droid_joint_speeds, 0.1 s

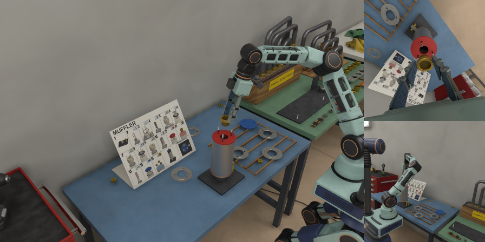R joints 19 41 89 79 -43 84 3, 478 309 376, 13 21 -97, -87 50 -1, 45. Torso joints 278. Base. Camera -238 1251 1144, 60 -56 -57, -68 -73 0

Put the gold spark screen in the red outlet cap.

[0.02, 0.01, -0.01, 0.08, -0.01, -0.07, 0.02, 0.70, 0.000, 0.000, 0.000, 0.00]
